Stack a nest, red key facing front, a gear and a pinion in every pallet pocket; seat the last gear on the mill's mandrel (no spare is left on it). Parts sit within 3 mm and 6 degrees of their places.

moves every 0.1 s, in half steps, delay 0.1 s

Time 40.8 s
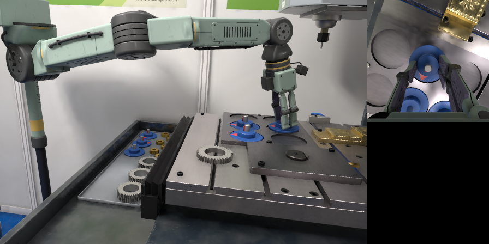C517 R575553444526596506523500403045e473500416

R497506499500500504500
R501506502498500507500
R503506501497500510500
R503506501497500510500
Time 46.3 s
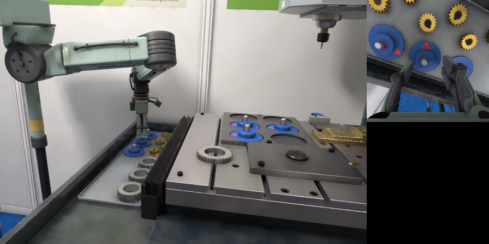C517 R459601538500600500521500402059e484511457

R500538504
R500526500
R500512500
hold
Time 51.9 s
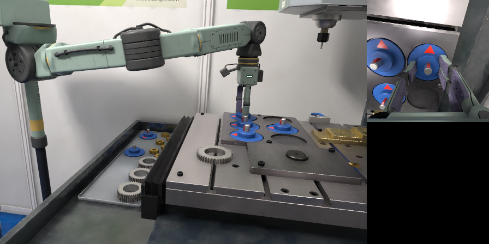C517 R553556472501600500505500600045e477507422

hold
R500502500500500500514
hold
hold
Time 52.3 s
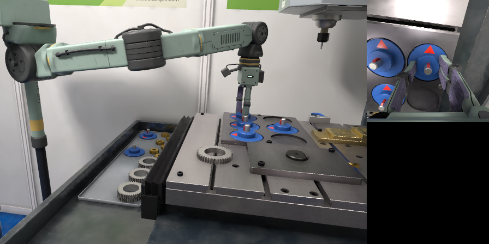C517 R553556472499600500504500600048e478507423

hold
hold
hold
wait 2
R497478503
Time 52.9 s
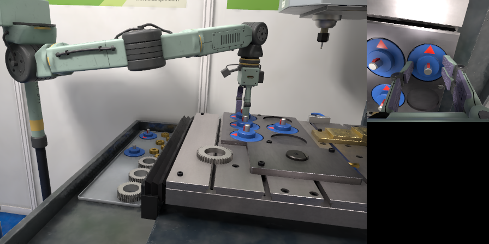C517 R553556472499600500504500600059e478507423

R491458510
R468458534501498497500
R443476558501496497500
R429490572501494497500
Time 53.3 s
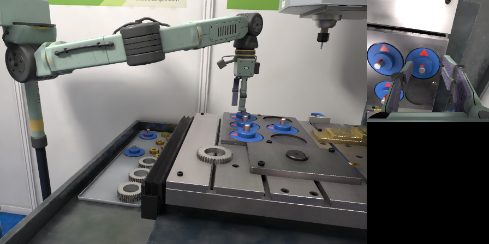C517 R548549476501600500504500600059e477504423

R424498581501492497500e498504494
R423504579501490497500
R424508581501490497500
R424512581501490497500
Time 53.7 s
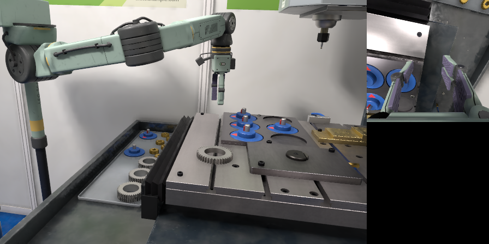C517 R532549493504600501497499600059e476504421

R422514582503490497500
R425518578503490497500
R425522578503490497500
R425526578501490497500
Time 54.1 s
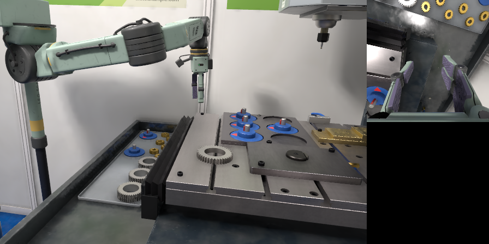C517 R516552510507600502490498600059e477504425

R427530578501490497500
R430534574500490496500
R430538574502490495500
R428544575503488497500
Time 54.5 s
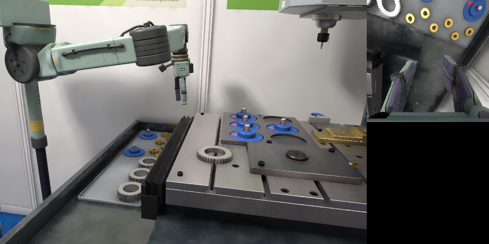C517 R498560528511599503482499598059e481505436

R433548571501490497500
R434552568500490496500
R434556568502490495500
R436558568502490495500e509530567
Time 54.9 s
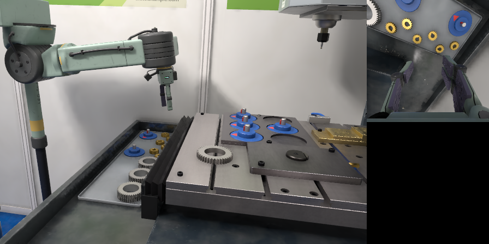C517 R484571542514599505475499597059e484509449

R435562566500490496500e507536572
R441564564500490496500e502534572
R442566561500490496500e498528572
R445568558500492496500e494530573
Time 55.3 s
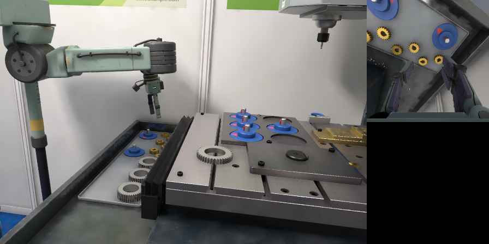C517 R473583554516599505469500595059e484514461

R449568552501492497500e492534563
R464558535e493532543
R480546521502498499500
R493524509
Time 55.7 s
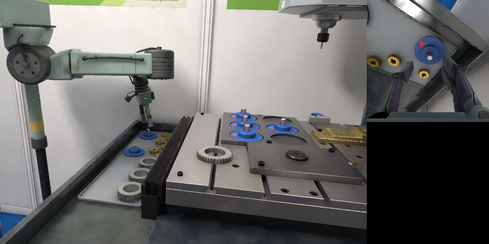C517 R463596563518598506465501594059e483521475

hold
hold
hold
R502520499
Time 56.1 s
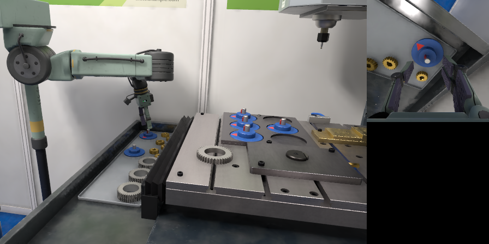C517 R463598564518598507464500593059e482523476

R502540499
R501546497
R502534499
R500520500
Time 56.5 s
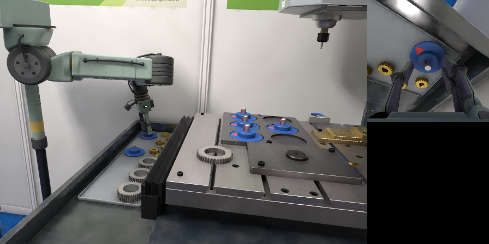C517 R463606564518598507464500593059e482527477

R500512500
hold
hold
R500500500500500500475
hold
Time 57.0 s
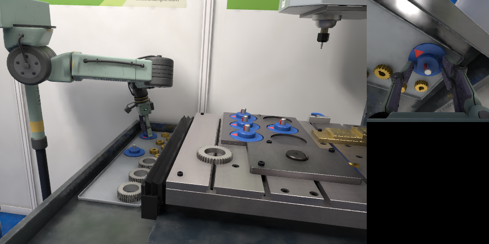C517 R463608564518598507464500593059e482527477

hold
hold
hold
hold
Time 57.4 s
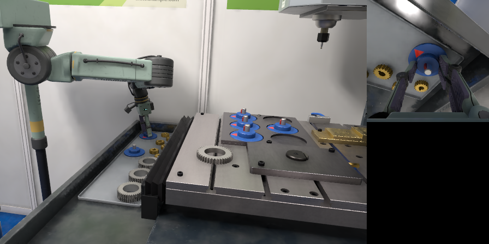C517 R463608564518598507464500593046e482527477

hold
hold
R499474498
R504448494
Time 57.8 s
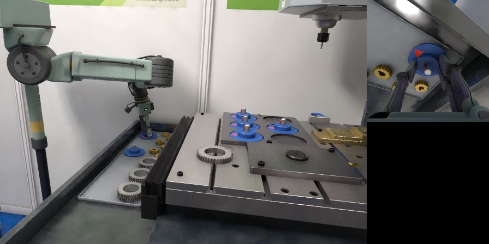C517 R463606564518598507464500593045e482526477

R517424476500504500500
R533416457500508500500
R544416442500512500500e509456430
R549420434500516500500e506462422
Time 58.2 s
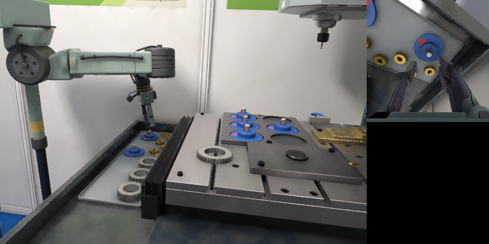C517 R469589556518598507469499595044e484517466

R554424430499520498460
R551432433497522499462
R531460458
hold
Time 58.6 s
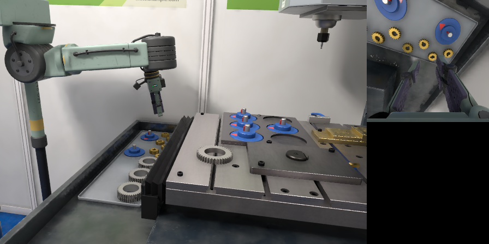C517 R478576544520598504481500598034e484511454

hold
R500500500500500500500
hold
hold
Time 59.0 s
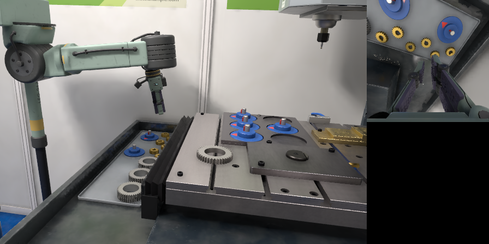C517 R479576543520598504481500598010e484510452

hold
R490512513500496500540
R480526525500494500540
R468542538500488500540
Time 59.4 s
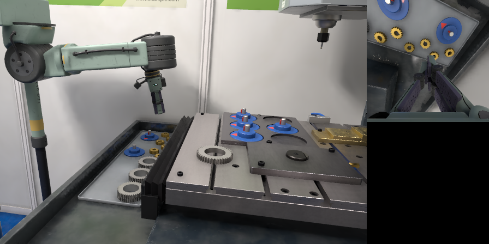C517 R477578546519598504479500598003e484511455

R460552547498484501540
R456554552500480500540
R457552549501482502540
R469540536501488502500
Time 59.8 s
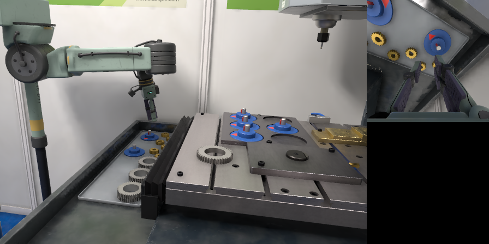C517 R468589556518598506467500594036e484517467

R478528526500494500500
R488514513
hold
hold
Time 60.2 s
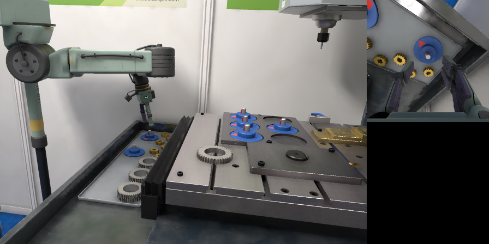C517 R465593559518598506464501593058e483519471

R503520501
R501540504
R501554502
R500552500
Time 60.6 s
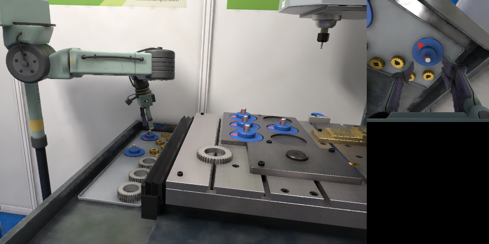C517 R465600560518598506465500594058e483522472

R499544498
R500530500
R500518500
R500510500
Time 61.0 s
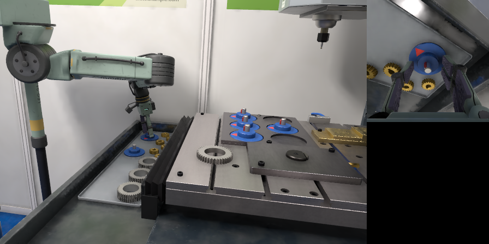C517 R465607560518598506465500593058e483526473

hold
hold
R500498500502500499476
hold
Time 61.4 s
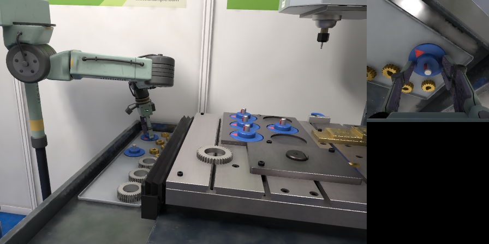C517 R465608560518598507464500593058e483526473

R500500500
hold
hold
hold
